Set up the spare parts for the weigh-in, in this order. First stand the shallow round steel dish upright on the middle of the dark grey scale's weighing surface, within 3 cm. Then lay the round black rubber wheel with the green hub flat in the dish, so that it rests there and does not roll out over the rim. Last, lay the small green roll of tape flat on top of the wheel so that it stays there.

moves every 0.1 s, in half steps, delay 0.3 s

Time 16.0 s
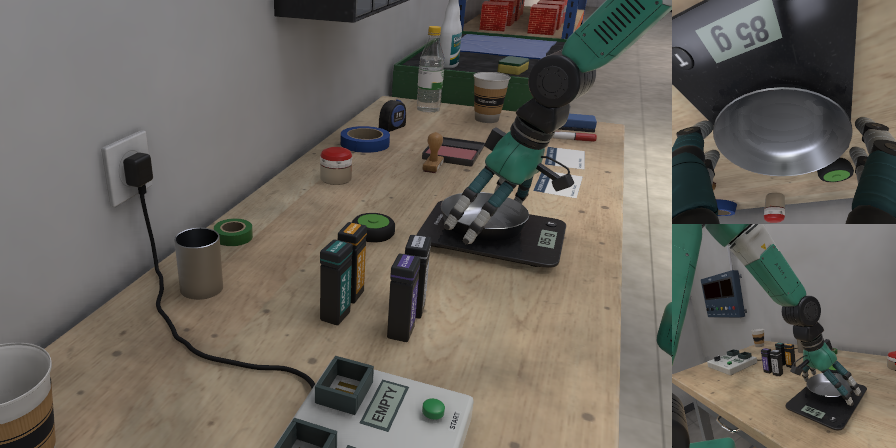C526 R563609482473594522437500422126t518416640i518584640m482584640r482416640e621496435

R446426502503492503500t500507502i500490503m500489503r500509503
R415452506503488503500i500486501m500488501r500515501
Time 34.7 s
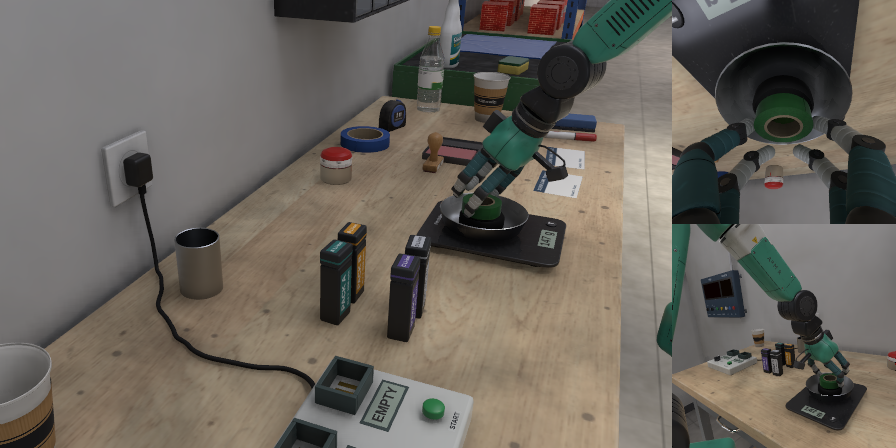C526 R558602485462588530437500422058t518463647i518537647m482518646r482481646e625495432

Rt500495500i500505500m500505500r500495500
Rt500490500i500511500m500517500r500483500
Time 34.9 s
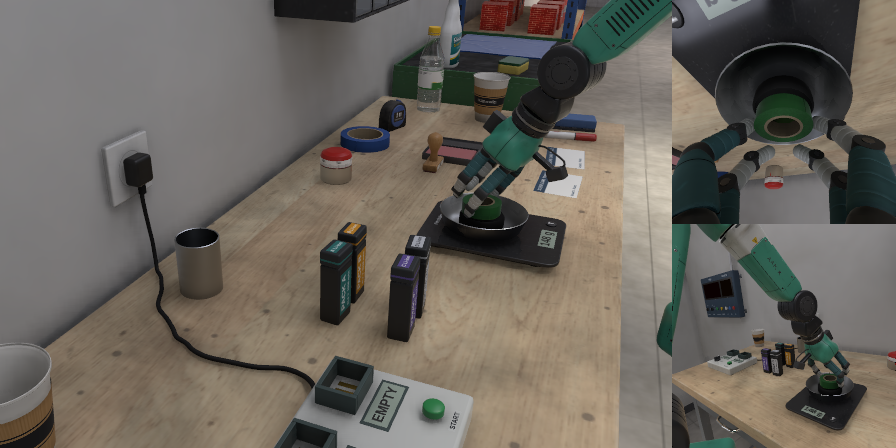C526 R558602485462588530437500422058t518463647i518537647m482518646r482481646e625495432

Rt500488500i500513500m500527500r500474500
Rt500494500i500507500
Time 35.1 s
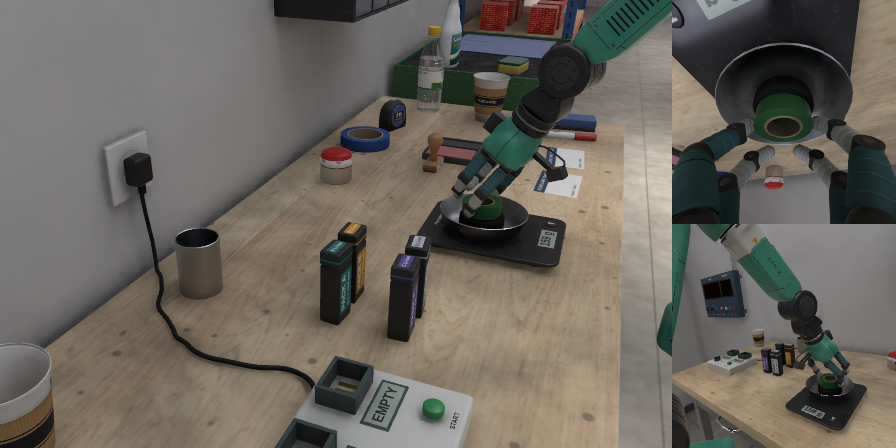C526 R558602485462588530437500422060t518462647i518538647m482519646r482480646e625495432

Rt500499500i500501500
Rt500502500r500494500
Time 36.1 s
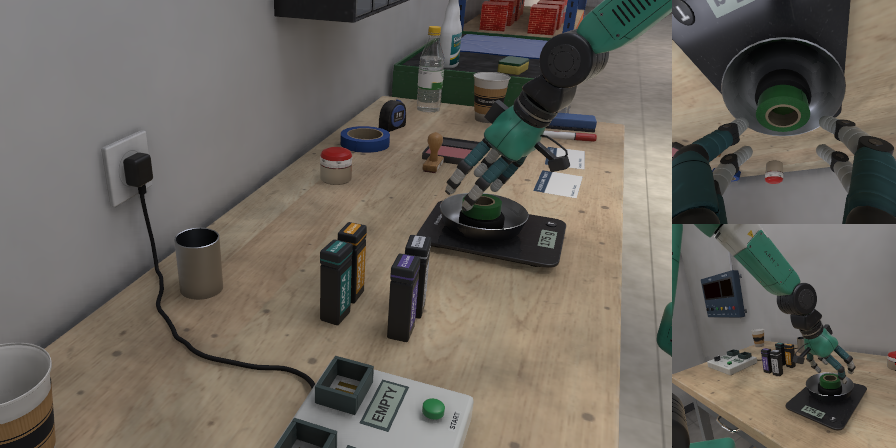C526 R559594484462588530437500422079t518453647i518548647m482546646r482453646e631493427

R523446482
R518460485
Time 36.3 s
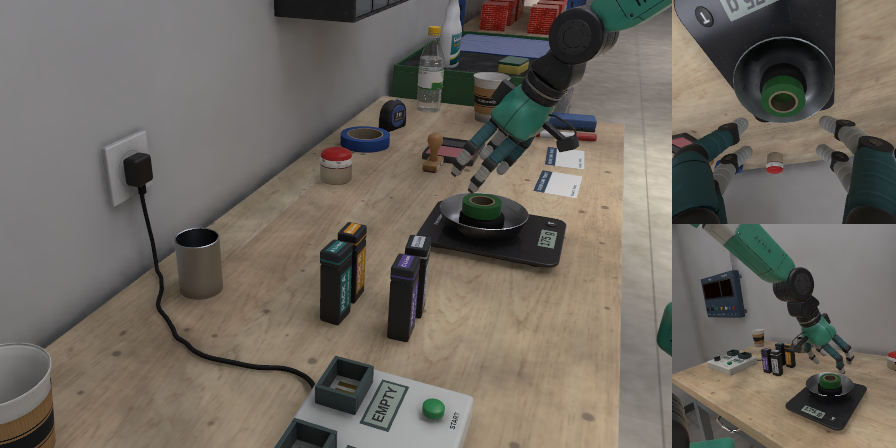C526 R561586483462588530437500422079t518453647i518548647m482546646r482453646e637492422

R511474490
R506486494
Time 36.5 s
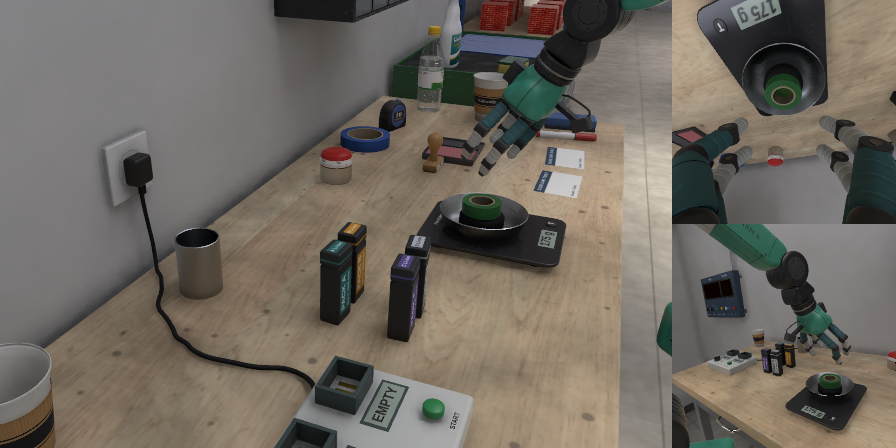C526 R564579481462588530437500422079t518453647i518548647m482546646r482453646e641491419

R503492497
hold
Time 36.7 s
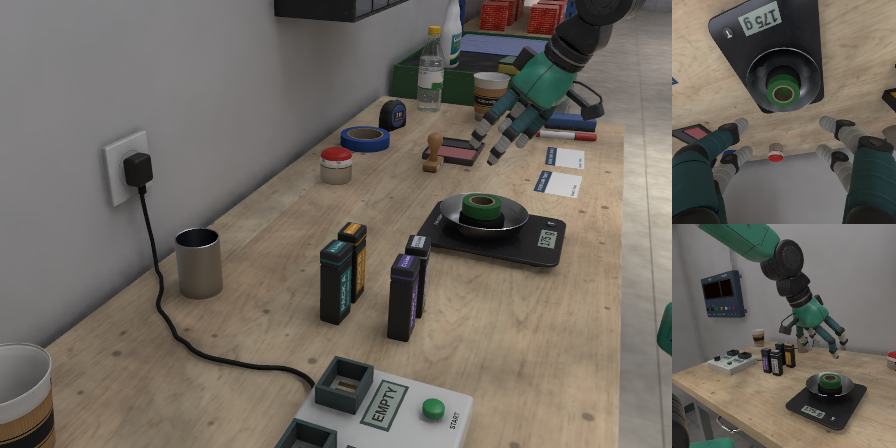C526 R566576479462588530437500422079t518453647i518548647m482546646r482453646e644491417

hold
hold
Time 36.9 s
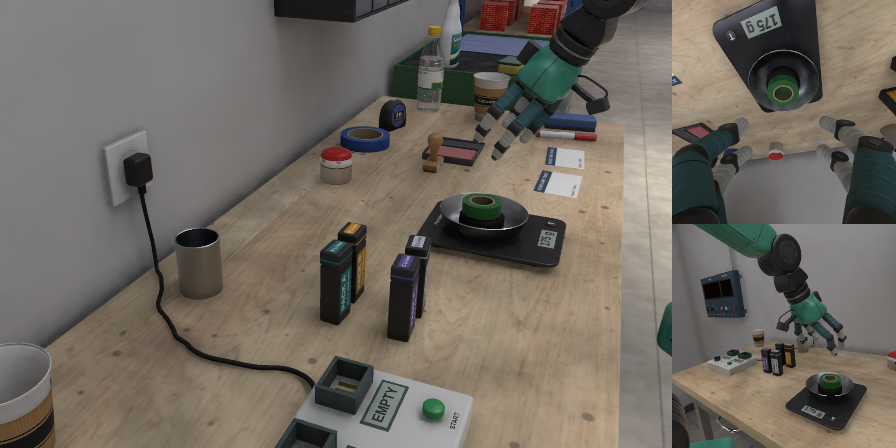C526 R566575479462588530437500422079t518453647i518548647m482546646r482453646e644491416

hold
hold
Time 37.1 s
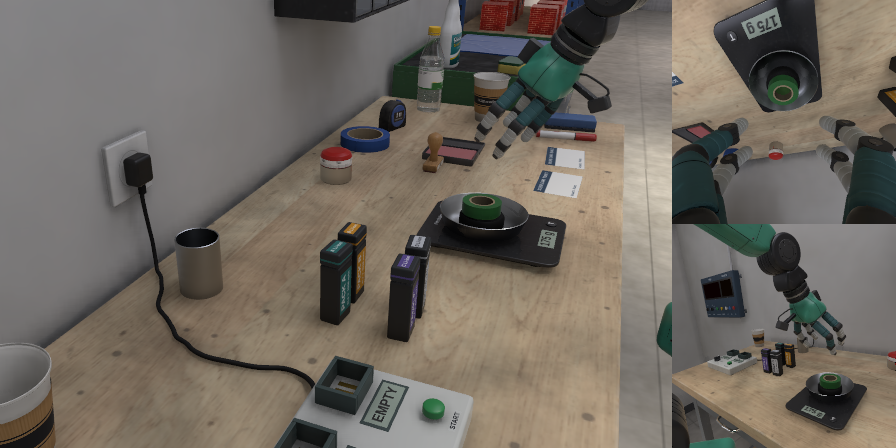C526 R566574479462588530437500422079t518453647i518548647m482546646r482453646e645491416

hold
hold
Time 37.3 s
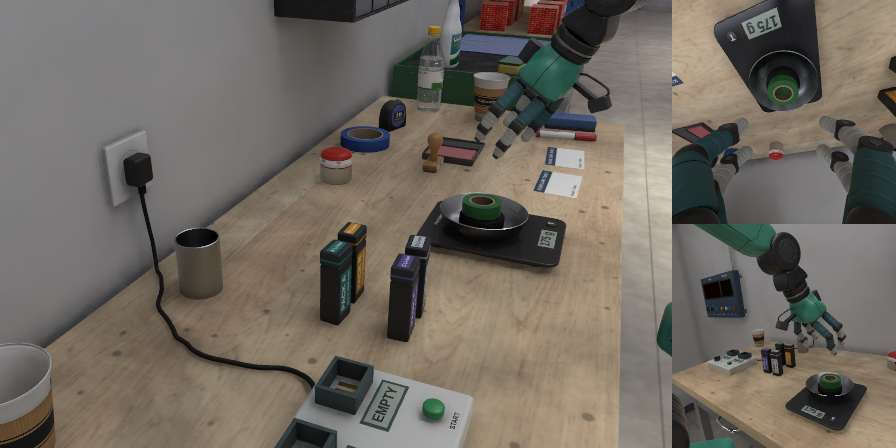C526 R566574479462588530437500422079t518453647i518548647m482546646r482453646e644491416

hold
hold
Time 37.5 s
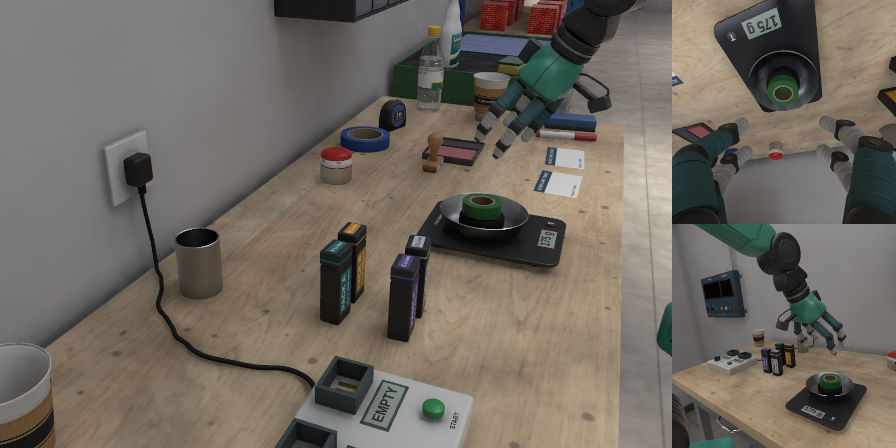C526 R566574479462588530437500422079t518453647i518548647m482546646r482453646e644491416

hold
hold
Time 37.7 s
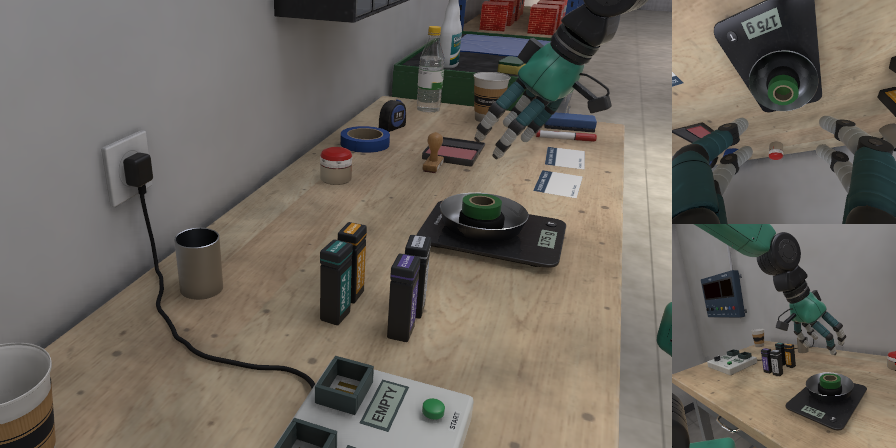C526 R566574479462588530437500422079t518453647i518548647m482546646r482453646e644491416

hold
hold
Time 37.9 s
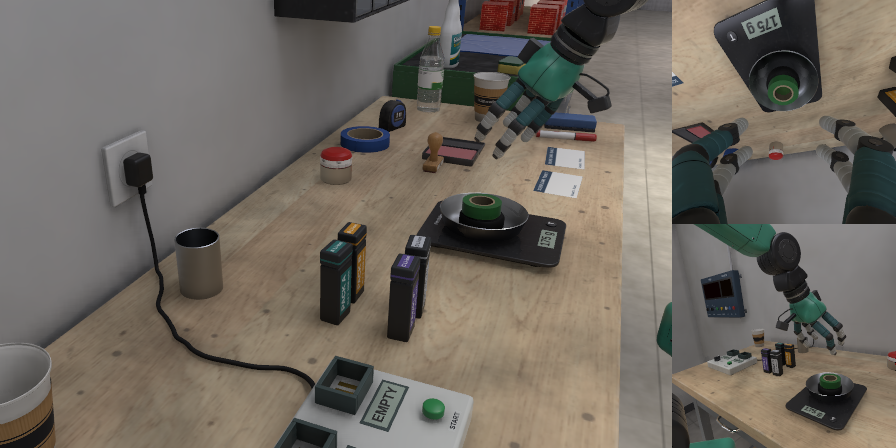C526 R566574479462588530437500422079t518453647i518548647m482546646r482453646e644491416

done
